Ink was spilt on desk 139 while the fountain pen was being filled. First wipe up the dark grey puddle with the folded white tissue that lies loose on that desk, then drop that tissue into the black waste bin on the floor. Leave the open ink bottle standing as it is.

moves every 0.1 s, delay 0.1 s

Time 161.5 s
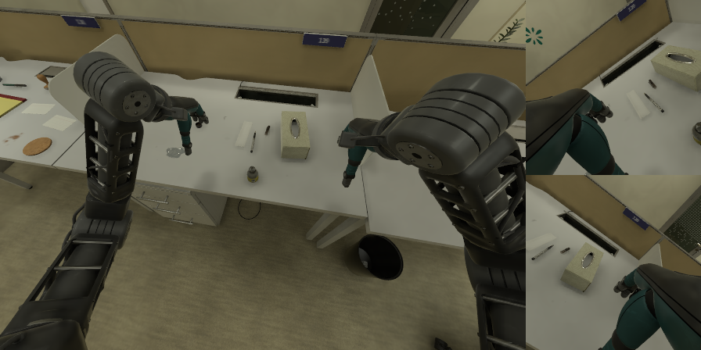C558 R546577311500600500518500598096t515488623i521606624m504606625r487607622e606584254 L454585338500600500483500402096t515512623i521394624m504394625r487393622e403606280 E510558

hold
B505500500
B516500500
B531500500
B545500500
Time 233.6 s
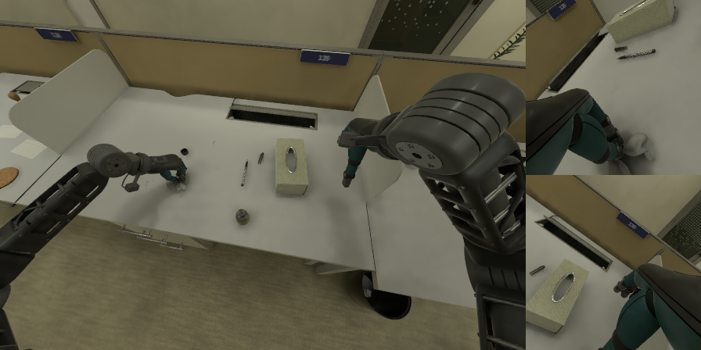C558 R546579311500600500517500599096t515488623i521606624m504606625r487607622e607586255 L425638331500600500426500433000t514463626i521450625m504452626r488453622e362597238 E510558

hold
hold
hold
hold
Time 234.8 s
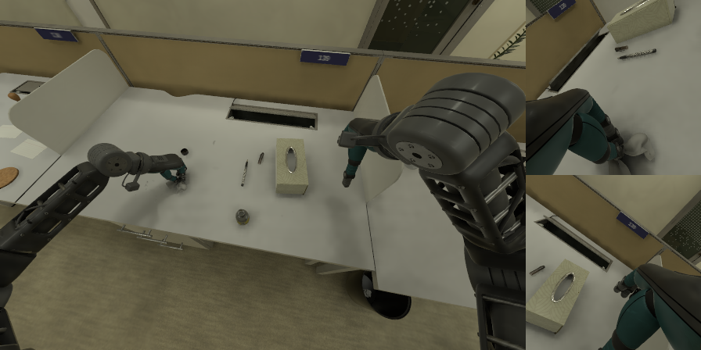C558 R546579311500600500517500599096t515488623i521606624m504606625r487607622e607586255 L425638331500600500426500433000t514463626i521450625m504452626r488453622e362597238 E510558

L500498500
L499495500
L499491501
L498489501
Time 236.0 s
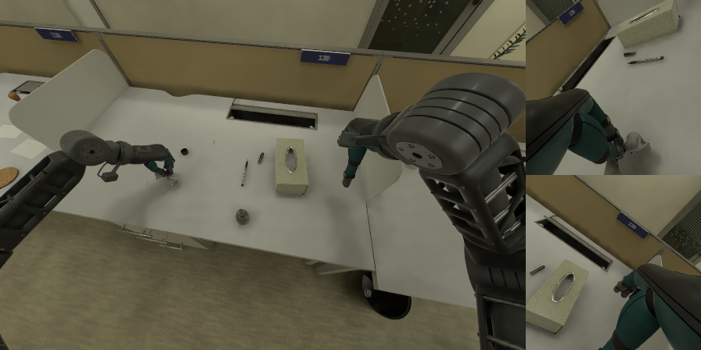C558 R546579311500600500517500599096t515488623i521606624m504606625r487607622e607586255 L416626332500600500426500433000t514463626i521450625m504452626r488453622e359590237 E510558

L483497499
L483499500
L483500500
L483500500
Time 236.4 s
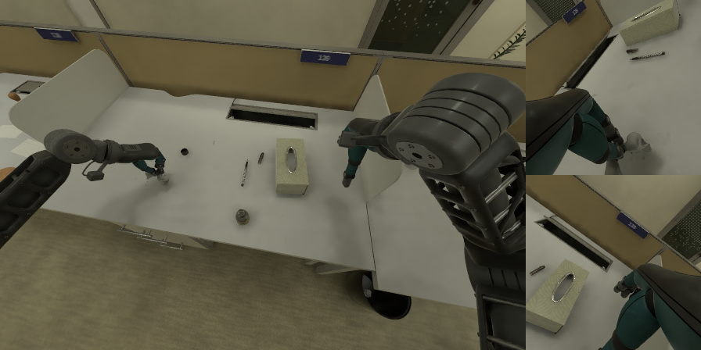C558 R546579311500600500517500599096t515488623i521606624m504606625r487607622e607586255 L409625332500600500426500433000t514463626i521450625m504452626r488453622e358588234 E510558

L483500499
L482500499
L483500499
L484500500
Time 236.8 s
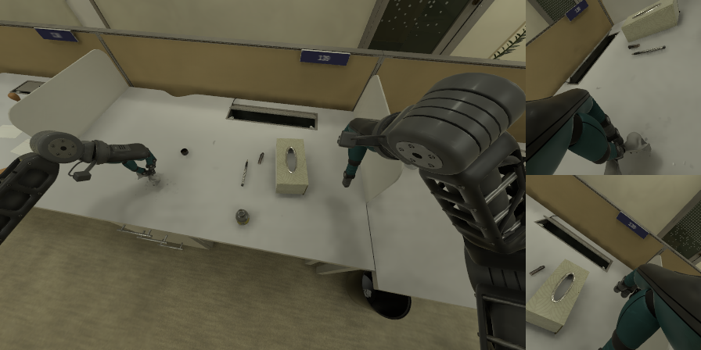C558 R546579311500600500517500599096t515488623i521606624m504606625r487607622e607586255 L402625331500600500426501433000t514463626i521450625m504452626r488453622e358590232 E510558

L483500500
L483500499
L484503498
L485506498
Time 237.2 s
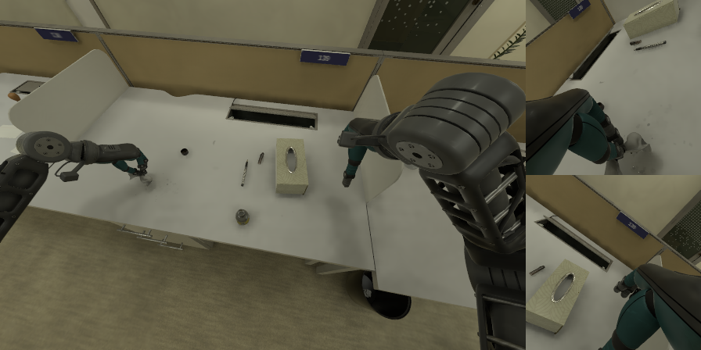C558 R546579311500600500517500599096t515488623i521606624m504606625r487607622e607586255 L394626331500600500426500433000t514463626i521450625m504452626r488453622e358592230 E510558

L488507499
L491508499e499499497
L493507499e499499497
L495504499e500502498
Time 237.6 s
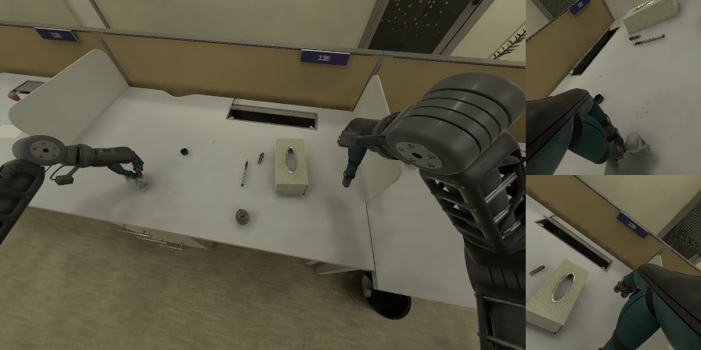C558 R546579311500600500517500599096t515488623i521606624m504606625r487607622e607586255 L390629330500600500426500433000t514463626i521450625m504452626r488453622e358593229 E510558

L497502500
L499501500
hold
hold
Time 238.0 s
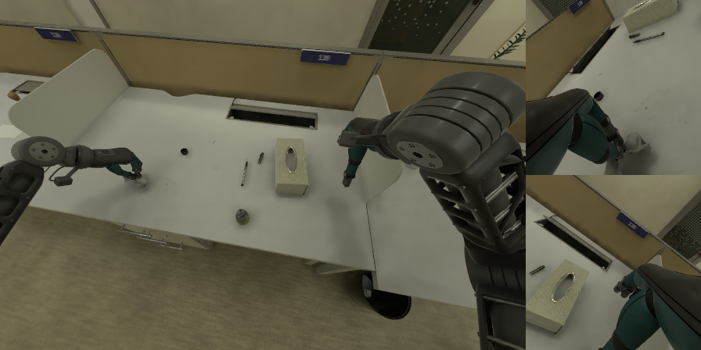C558 R546578311500600500517500599096t515488623i521606624m504606625r487607622e607585255 L389629330500600500426500433000t514463626i521450625m504452626r488453622e358594229 E510558

hold
hold
hold
hold
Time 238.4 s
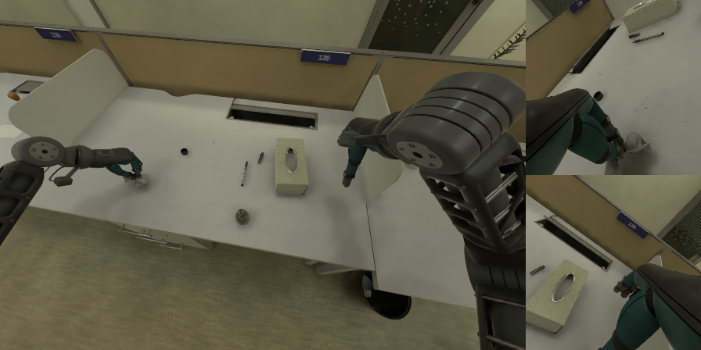C558 R546578311500600500517500599096t515488623i521606624m504606625r487607622e607585255 L389629330500600500426500433000t514463626i521450625m504452626r488453622e358594229 E510558

hold
hold
hold
L500502500
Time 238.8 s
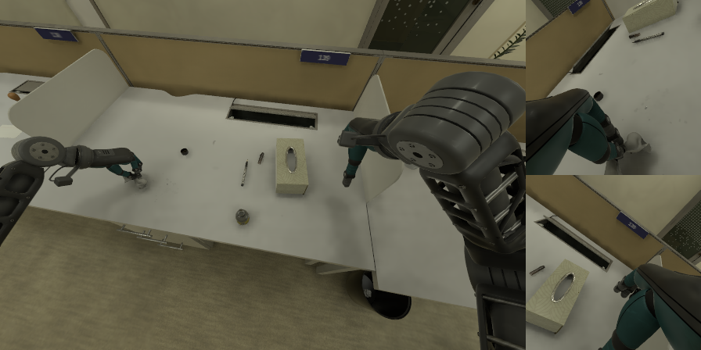C558 R546578311500600500517500599096t515488623i521606624m504606625r487607622e607585255 L389629330500600500426500433000t514463626i521450625m504452626r488453622e358594229 E510558

L500504500
L500506500
L500505500
L500505500
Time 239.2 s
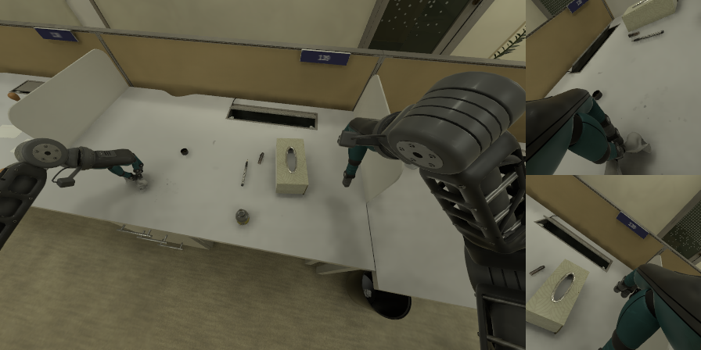C558 R546578311500600500517500599096t515488623i521606624m504606625r487607622e607585255 L389631330500600500426500433000t514463626i521450625m504452626r488453622e358594228 E510558

L500505501
L500505500
L500504500
L500505499
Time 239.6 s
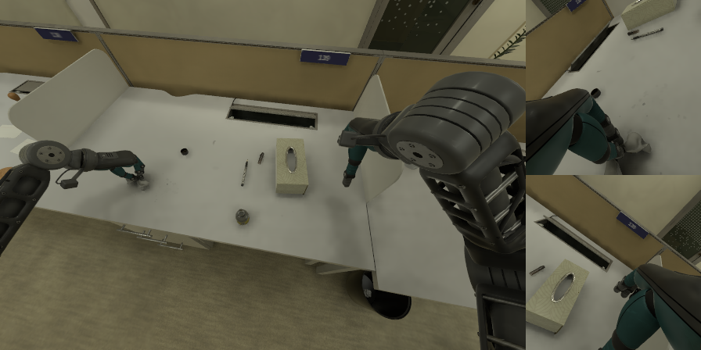C558 R546578311500600500517500599096t515488623i521606624m504606625r487607622e607586255 L389633330500600500426500433000t514463626i521450625m504452626r488453622e359595228 E510558

L500505499
L500504500
L501504500
L500505500
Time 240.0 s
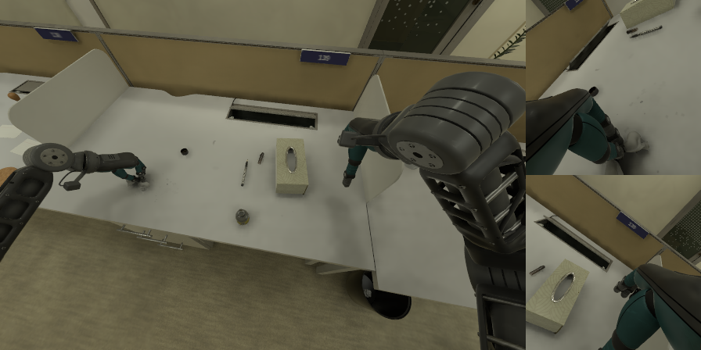C558 R546578311500600500517500599096t515488623i521606624m504606625r487607622e607585255 L389635330500600500426500433000t514463626i521450625m504452626r488453622e359596228 E510558

L500505500
L500505501
L501505501
L501505501
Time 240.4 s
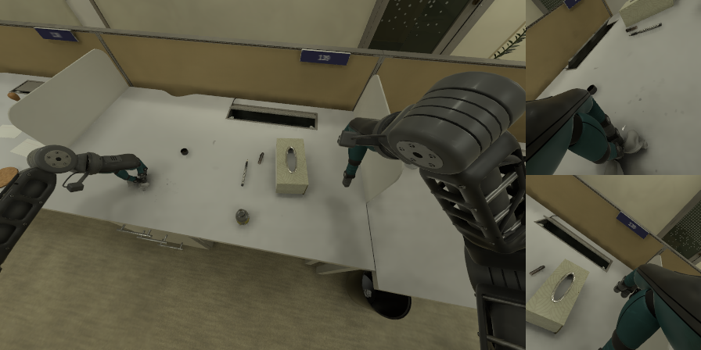C558 R546578311500600500517500599096t515488623i521606624m504606625r487607622e607585255 L389637330500600500426500433000t514463626i521450625m504452626r488453622e359596228 E510558

L501505500
L500500499
hold
hold
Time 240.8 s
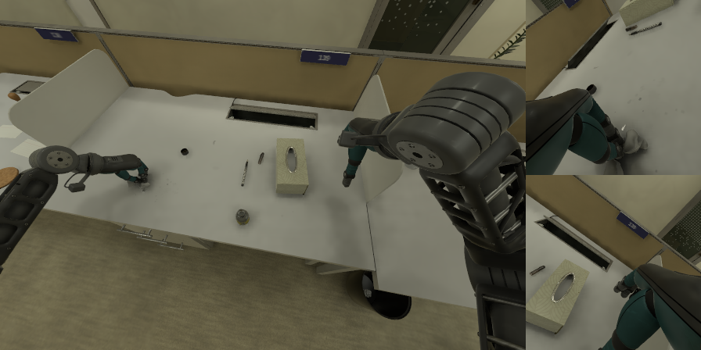C558 R546579311500600500517500599096t515488623i521606624m504606625r487607622e607586255 L390637330500600500426500433000t514463626i521450625m504452626r488453622e359597228 E510558

hold
hold
hold
L502500499
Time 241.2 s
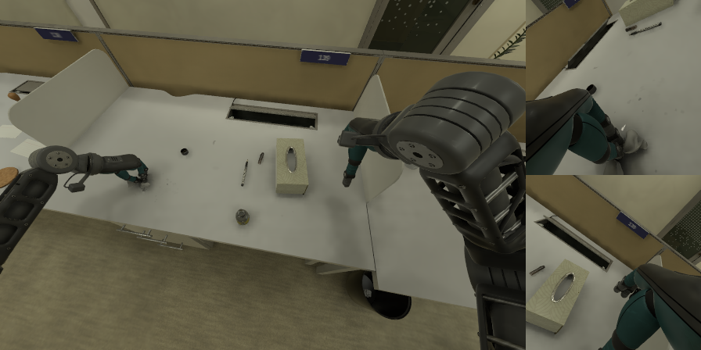C558 R546578311500600500517500599096t515488623i521606624m504606625r487607622e607585255 L390637330500600500426500433000t514463626i521450625m504452626r488453622e359597228 E510558

L505500499
L506500499
L505500499
L505500499
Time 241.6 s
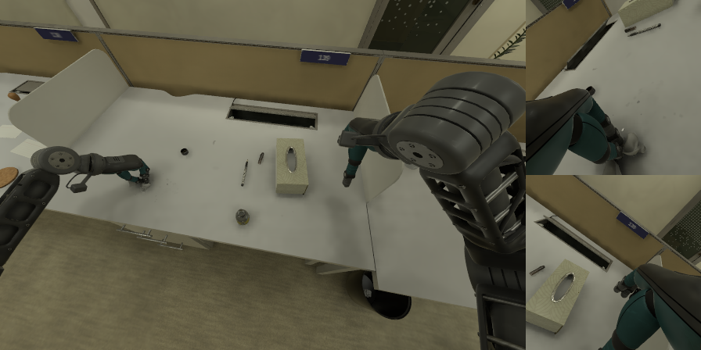C558 R546578311500600500517500599096t515488623i521606624m504606625r487607622e607585255 L392637330500600500426500433000t514463626i521450625m504452626r488453622e359597228 E510558

L506500499
L506500499
L506500499
L506500499
